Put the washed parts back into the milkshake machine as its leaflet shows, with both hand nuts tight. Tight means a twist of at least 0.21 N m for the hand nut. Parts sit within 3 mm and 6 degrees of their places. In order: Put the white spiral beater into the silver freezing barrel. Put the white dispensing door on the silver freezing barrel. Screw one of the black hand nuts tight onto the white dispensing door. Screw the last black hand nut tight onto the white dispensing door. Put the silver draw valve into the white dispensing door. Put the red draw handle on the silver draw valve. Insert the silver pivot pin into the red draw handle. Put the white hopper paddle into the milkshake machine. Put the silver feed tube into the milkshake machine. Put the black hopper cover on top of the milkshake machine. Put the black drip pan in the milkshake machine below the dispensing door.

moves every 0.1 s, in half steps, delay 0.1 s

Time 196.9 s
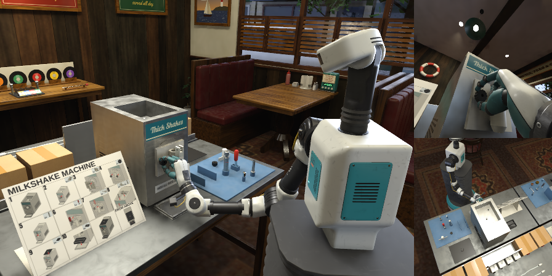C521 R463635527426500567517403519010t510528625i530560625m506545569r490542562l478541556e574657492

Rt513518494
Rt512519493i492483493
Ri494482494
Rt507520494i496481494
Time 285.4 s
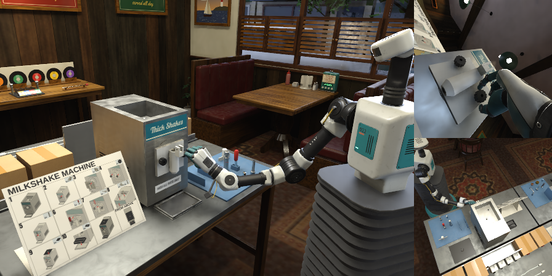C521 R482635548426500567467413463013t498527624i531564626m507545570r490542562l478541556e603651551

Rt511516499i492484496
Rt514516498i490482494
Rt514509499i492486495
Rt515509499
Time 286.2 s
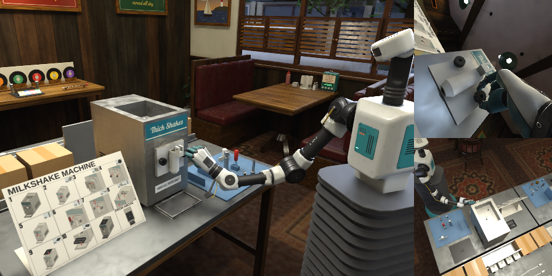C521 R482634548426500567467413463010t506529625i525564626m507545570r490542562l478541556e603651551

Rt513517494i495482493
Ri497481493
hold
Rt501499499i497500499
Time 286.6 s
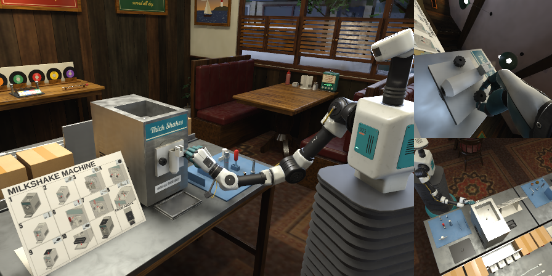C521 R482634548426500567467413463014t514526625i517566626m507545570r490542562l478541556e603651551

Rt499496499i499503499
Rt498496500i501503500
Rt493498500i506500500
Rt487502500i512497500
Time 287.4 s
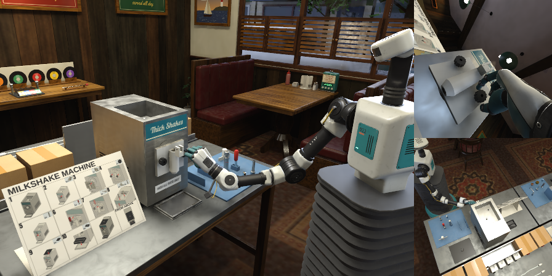C521 R482635548426500567467413463009t497529625i532562626m507545570r490542562l478541556e603651551

Rt513516498i490483494
Rt515511499i491485495
Rt515510499i492486495
Rt516511498i493485494
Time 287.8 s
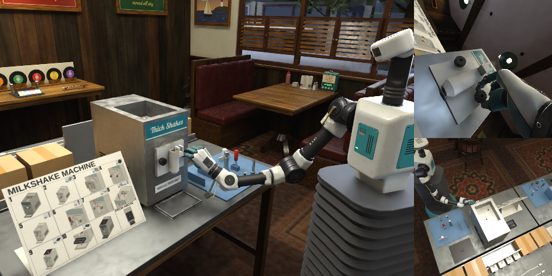C521 R482634548425500567467413463006t500532625i529561626m507545570r490542562l478541556e603651551

Rt515513497i493485494
Rt515515496i493484493
Rt514516495i492483493
Rt514517495
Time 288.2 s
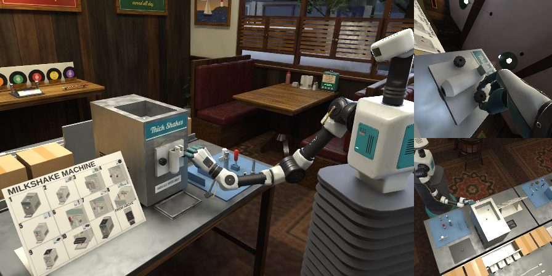C521 R482634548425500567467413463011t506528625i525564626m507545570r490542562l478541556e603651551

Rt513518494i495481493
Rt511520494
Rt503500499i496500499
Rt501497499i499502499
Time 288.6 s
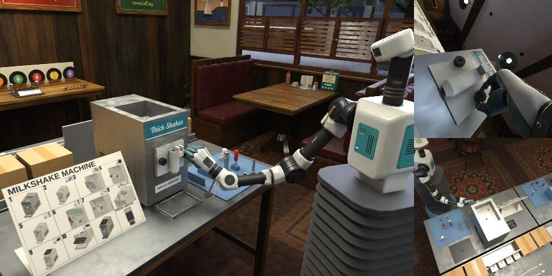C521 R482634548426500567467413463015t515526625i516567626m507545570r490542562l478541556e603651551

Rt499496499i500503499
Rt496497500i504501500
Rt490501500i510498500
Rt485505500i514494500
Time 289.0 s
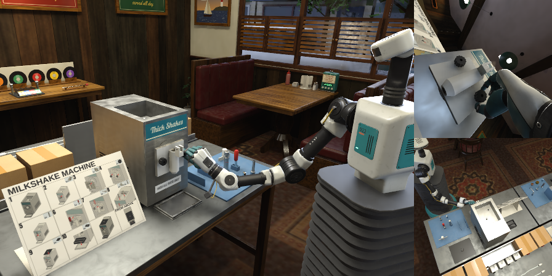C521 R482635548426500567466413463021t512522624i518570625m507545570r490542562l478541556e603651551

Rt485509500i513491500
Rt493509500i506491499
R502496499t504513500i497488498
Rt513516498i492484495
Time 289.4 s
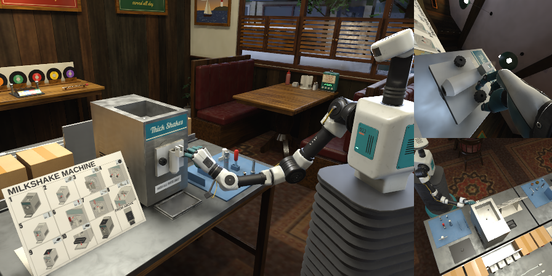C521 R482635548426500567467413463007t497531625i532561625m507545570r490542562l478541556e603651551

Rt514516498i491483494
Rt516510499i492486495
Ri491486495
Rt515511498i491486494
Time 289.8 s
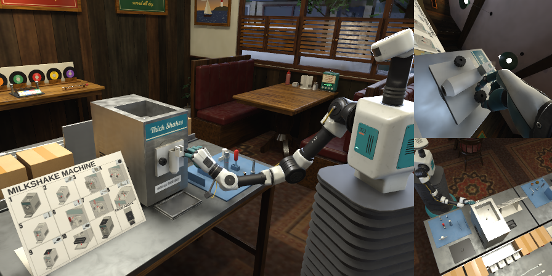C521 R482634548425500567467413463005t501532625i530560626m507545570r490542562l478541556e603651551

Rt515513496i492485493
Rt515515495i493484493
Rt514517494i494483493
Rt513518494i495482493
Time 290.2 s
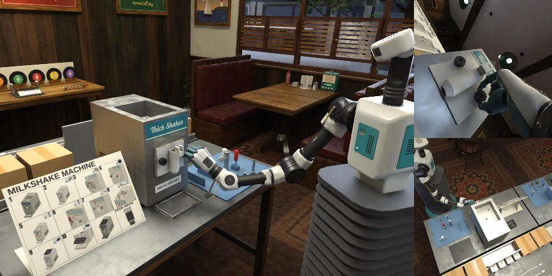C521 R482634548426500567467413463012t508527625i522565626m507545570r490542562l478541556e602651551

hold
Ri499481494
Rt501498500i498501500
Rt500495500i499504500
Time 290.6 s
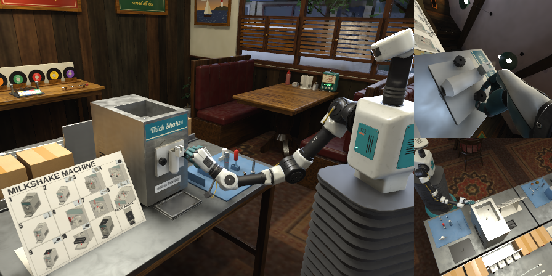C521 R482634548426500567467413463015t515526625i516567626m507545570r490542562l478541556e602651551

Rt497496499i501503499
Rt492499499i507500499
Rt486503500i513496500
Rt485507500i515492500
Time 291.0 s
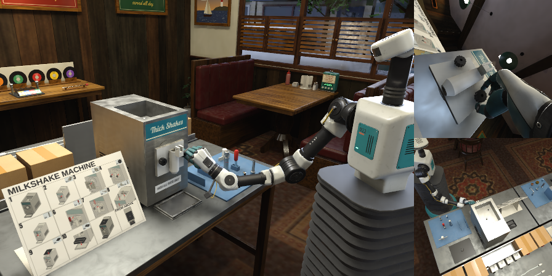C521 R482635548426500567466413463020t509522624i520570625m507545570r490542562l478541556e603651551

Rt490509500i510491500
Rt500511500i501489499
Rt509515499i493485496
Rt514517498i490482494
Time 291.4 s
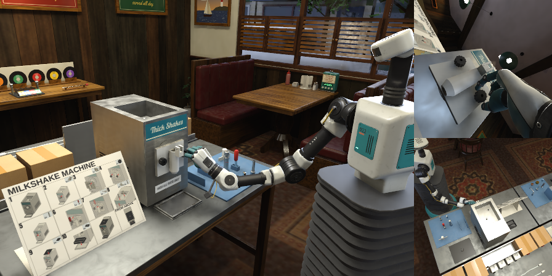C521 R482635548426500567467413463005t498532625i532560625m507545570r490542562l478541556e603651551

Rt515511499i491486495
Rt515510499
Rt516511498i492485494
Rt515513497i492485494
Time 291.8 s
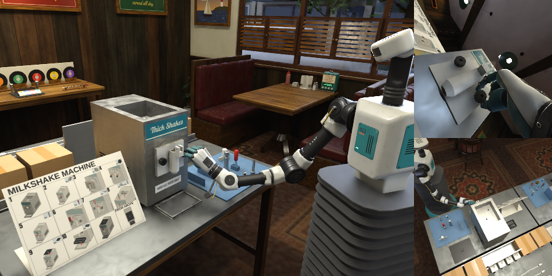C521 R482634548425500567467413463007t502531625i528561626m507545570r490542562l478541556e603651551

Rt515514496i492484493
Rt515516495i492483493
R503496501t514517495i494482493
Rt514519494
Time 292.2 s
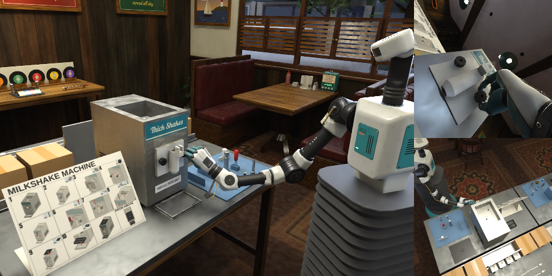C521 R482635548425500567467414463013t507527625i520565626m507545570r490542562l478541556e602651551

Ri499481493
Rt507517495i500483494
Rt505507498i499493497
Rt504497499i498502499
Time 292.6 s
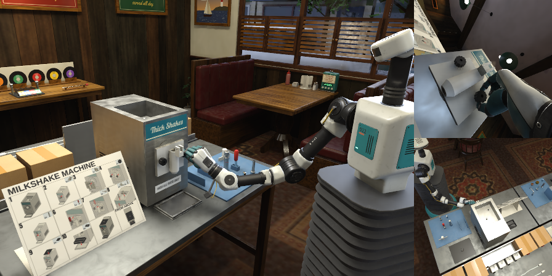C521 R482634548425500567466414462014t510526624i516566626m507545570r490542562l478541556e602651551

Rt504495500i499503500
hold
Ri500501500
hold
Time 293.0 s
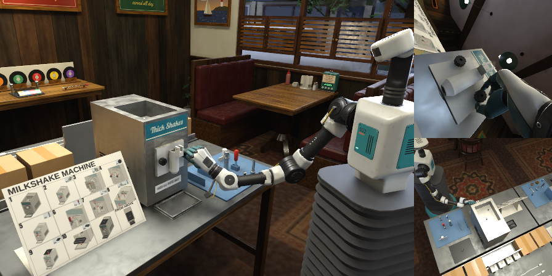C521 R482635548426500567466413463021t514521624i515570626m507545570r490542562l478541556e603651551

hold
Rt501501500m500500501
Ri500501500m499499504r500498504l500499503
Rm499499504l501498503
R502496499m499500502l501499503
R498496501m500500501
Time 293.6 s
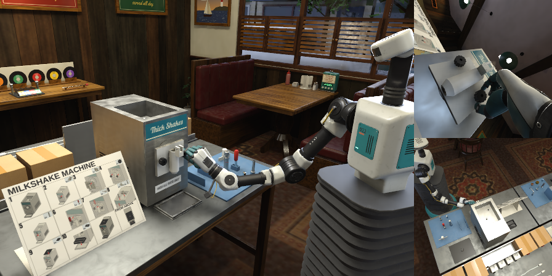C521 R482635548426500567467413463020t515522624i515571625m506544573r490540565l479539558e603651551

R496496505m500500501r500500501l500500501
R496496505
hold
hold
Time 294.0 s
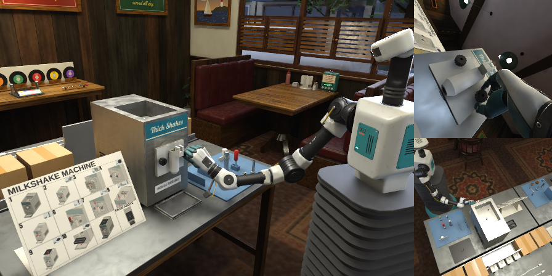C521 R481635549426500567467413463020t515522624i515571625m506544574r490540566l479539559e602651551

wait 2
Rt501505500i500495500
hold
Rt500504500i499495500
Rt500506499i500493499
Rt502519495i503480494m500500497r500500497l500500498
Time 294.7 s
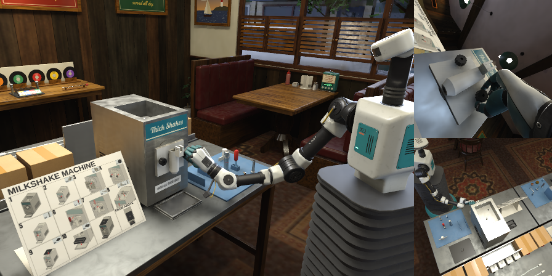C521 R481635549426500567467413463014t515526624i515568626m506544573r490540566l479539559e602651551

Rt503531488i505469487l501500497
Rt504534486i506467485m500500497r500500497
Rt504534486i504466485m500500497r500500497l501501497
Rm500500497r500500497
Rm500500497r500500497l500500498
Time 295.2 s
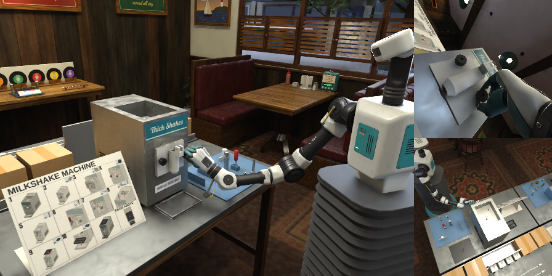C521 R481635549426500567466414463013t513527624i515567625m506544569r490540561l479540555e601651551

Ri506467485m500500497r500500497l500500498
hold
R504496500498500504500m500500497r500501497l500501498
R503496498492500510500
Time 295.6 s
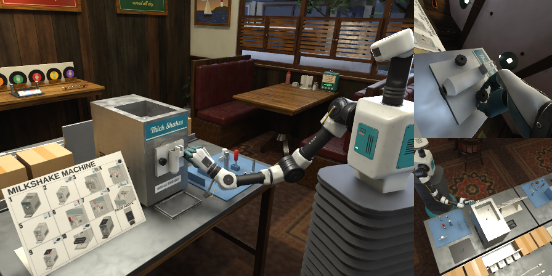C521 R481635549426500567467413463013t514527624i517567625m506544566r490540558l479540553e602651551

R503494498487500513500
R503494498485500514500m500501498r499501499l500501499
R503494498486500515500
R503494498486500515500t508533486r499501499l500501499
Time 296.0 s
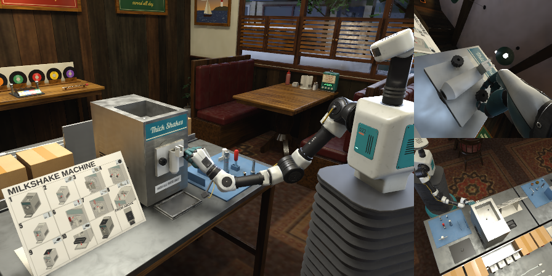C521 R481635549425500567475408471013t512527624i517567625m506545563r490541557l478541551e600650549

R503494498484500516500
R506494499483500515500t511534486r500502499
R506496499483502515500
R503496498485502514500
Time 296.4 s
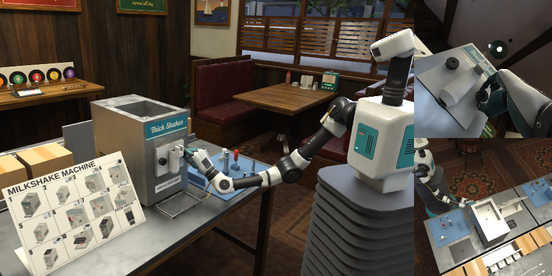C521 R481635549425500567484403481013t512527624i518566625m506545563r490543556l478542551e597649546

R503496498485500514500
R505496497485500514500
R505496497484500516500t512534486
R505496497484500516500
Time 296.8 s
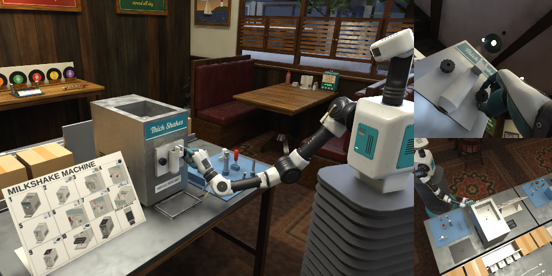C521 R481635549426500567492401491013t511527624i518566625m506545563r490543556l478542551e595648543

R506496499485500514500
R504496500489500509500t513534485
R504496500492502507500
R504494500494502506500
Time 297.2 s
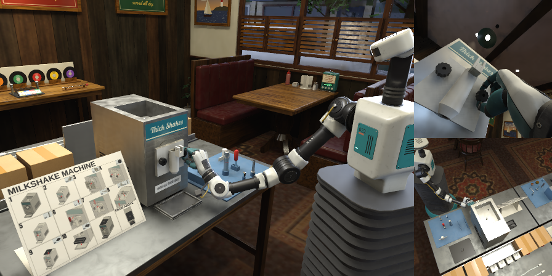C521 R481635549425500567499400498013t512527624i518566625m506545563r490543556l478542551e593646541

R504494500494500506500t514535485i503467485
R504494500494500506500
R504494500494500506500
R504496500492500507500
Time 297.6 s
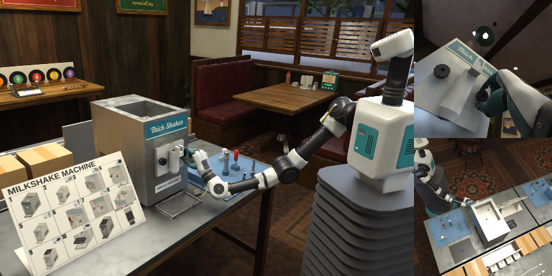C521 R481635549425499567502400501013t515527624i516566625m506545563r490543556l478542551e592646540

R504496500492500507500i505468486
R504496500492502507500
R504496500494502506500
R507496500494500506500i506469487
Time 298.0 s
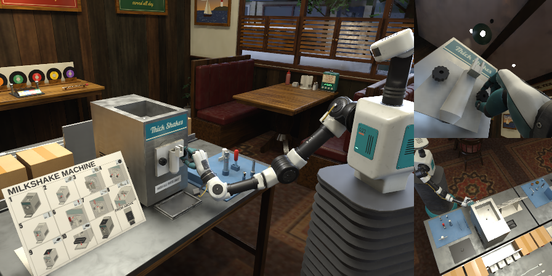C521 R481634549426500567505400505013t515527624i515566625m506545563r490543556l478542551e590645538

hold
R507496500495500503500
hold
hold
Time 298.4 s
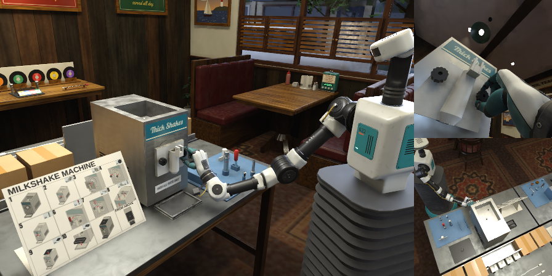C521 R481634549425500567506400507013t515527624i515566625m506545563r490543556l478542551e590645538

R503496498500500500500
hold
hold
hold
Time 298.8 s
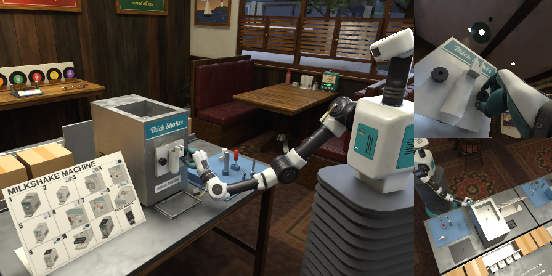C521 R481634549425500566505400506013t515527624i515566625m506545563r490543556l478542551e590645538

R503496498500500500500
hold
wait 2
R503496498500500500500
hold
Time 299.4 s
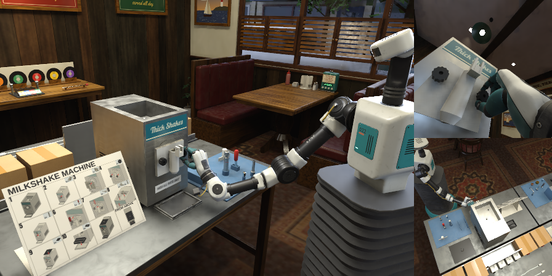C521 R480634549425500566505400506013t516527624i515566625m506545563r490543556l478542551e591645538

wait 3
Rt505518495i502483495
Rt500499500i500499500
Rt500498500i500502500
Rt500496500i500504500
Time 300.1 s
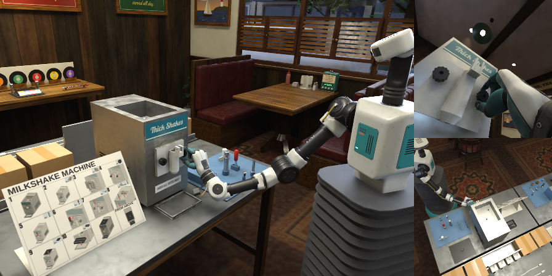C521 R480634548425500566504400505016t515525624i515567625m506545563r490543556l478542551e591645538

Rt500490500i500510500m500499503r500499502l500499501
Rt500491500i500510500m500499506r500496504l501497503
Rt500495500i500505500m500500506r500499505l500499504
Rm500500506r500499503l500499503
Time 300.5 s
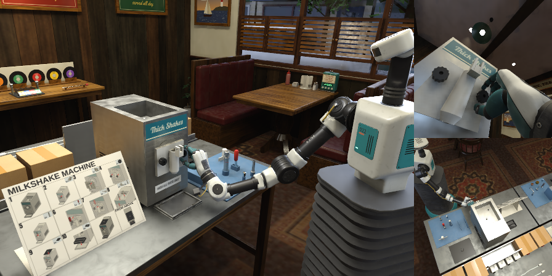C521 R481635549425500566505400506029t515516624i515578625m506544567r490541559l478540553e591645538

R514496492498502504500t500501500i500498500m500500506r500501505l500501504
R533496478496502505500l501499504
R551496465497502502500l501499504
R560498460498502497500r500500502
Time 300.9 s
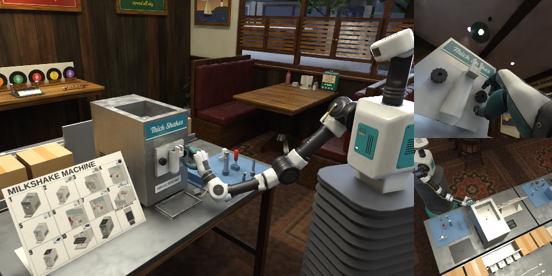C521 R484635546426500567506400508028t515517624i515576625m506544574r490541564l478539558e595648537

R552500474496506489500
R539506500492512479500r500499501
R527508526491516473500r500499501
R523508542491518468500
